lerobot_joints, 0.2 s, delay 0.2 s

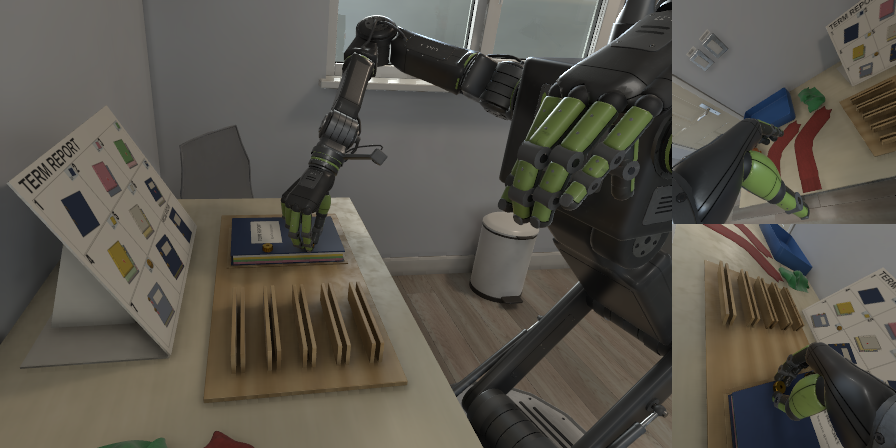R joints 115 54 -139 115 -115 25 -140, 470 -205 50, 1 0 -100, 82 57 1, 13, tips 15 32 124, 24 60 126, 7 60 125, -10 40 64, -21 39 58. L joints 88 60 -43 112 77 -108 42, 443 298 341, 0 0 -100, -100 0 0, 96, tips 15 12 123, 21 -106 124, 4 -106 125, -13 -107 122, -28 -104 102. Torso joints 330. Base. Camera 760 540 466, -38 -82 -43, -92 39 6
{"right_j1.pos": 114.7, "right_j2.pos": 54.1, "right_j3.pos": -138.6, "right_j4.pos": 114.6, "right_j5.pos": -115.4, "right_j6.pos": 25.5, "right_j7.pos": -139.9, "right_grip.pos": 13, "right_thumb_x.pos": 15.3, "right_thumb_y.pos": 32.2, "right_thumb_z.pos": 123.8, "right_index_x.pos": 23.9, "right_index_y.pos": 59.5, "right_index_z.pos": 125.6, "right_middle_x.pos": 6.5, "right_middle_y.pos": 60.1, "right_middle_z.pos": 125.1, "right_ring_x.pos": -9.9, "right_ring_y.pos": 39.9, "right_ring_z.pos": 64.3, "right_little_x.pos": -21.1, "right_little_y.pos": 39.1, "right_little_z.pos": 57.7, "left_j1.pos": 88.0, "left_j2.pos": 59.7, "left_j3.pos": -42.5, "left_j4.pos": 111.9, "left_j5.pos": 76.8, "left_j6.pos": -108.0, "left_j7.pos": 42.2, "left_grip.pos": 100, "left_thumb_x.pos": 15.0, "left_thumb_y.pos": 12.0, "left_thumb_z.pos": 123.1, "left_index_x.pos": 21.1, "left_index_y.pos": -105.6, "left_index_z.pos": 124.2, "left_middle_x.pos": 4.0, "left_middle_y.pos": -106.2, "left_middle_z.pos": 125.3, "left_ring_x.pos": -12.6, "left_ring_y.pos": -106.9, "left_ring_z.pos": 121.5, "left_little_x.pos": -28.2, "left_little_y.pos": -104.4, "left_little_z.pos": 102.2, "t1.pos": 329.5, "forward.pos": 0.0, "left.pos": 0.0, "turn_left.pos": 0.0}

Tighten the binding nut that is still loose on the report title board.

{"right_j1.pos": 99.9, "right_j2.pos": 56.0, "right_j3.pos": -119.6, "right_j4.pos": 120.5, "right_j5.pos": -135.2, "right_j6.pos": 52.6, "right_j7.pos": -105.2, "right_grip.pos": 0, "right_thumb_x.pos": 16.1, "right_thumb_y.pos": 44.8, "right_thumb_z.pos": 120.1, "right_index_x.pos": 22.4, "right_index_y.pos": 51.8, "right_index_z.pos": 123.5, "right_middle_x.pos": 5.7, "right_middle_y.pos": 53.1, "right_middle_z.pos": 122.1, "right_ring_x.pos": -9.8, "right_ring_y.pos": 39.9, "right_ring_z.pos": 60.4, "right_little_x.pos": -19.9, "right_little_y.pos": 39.1, "right_little_z.pos": 54.8, "left_j1.pos": 87.8, "left_j2.pos": 59.8, "left_j3.pos": -42.5, "left_j4.pos": 112.0, "left_j5.pos": 76.7, "left_j6.pos": -107.8, "left_j7.pos": 42.2, "left_grip.pos": 100, "left_thumb_x.pos": 15.0, "left_thumb_y.pos": 12.0, "left_thumb_z.pos": 123.1, "left_index_x.pos": 21.1, "left_index_y.pos": -105.6, "left_index_z.pos": 124.2, "left_middle_x.pos": 4.0, "left_middle_y.pos": -106.2, "left_middle_z.pos": 125.3, "left_ring_x.pos": -12.6, "left_ring_y.pos": -106.9, "left_ring_z.pos": 121.5, "left_little_x.pos": -28.2, "left_little_y.pos": -104.4, "left_little_z.pos": 102.2, "t1.pos": 330.8, "forward.pos": 0.0, "left.pos": 0.0, "turn_left.pos": 0.0}
